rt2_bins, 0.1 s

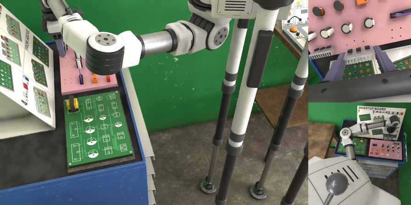R 742 -41 1049, 0 0 -100, -32 95 0, 59. Base. Camera 308 914 1732, 8 -71 -70, -100 -10 -2

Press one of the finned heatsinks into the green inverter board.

0 125 136 130 128 128 128 141 128 128 128
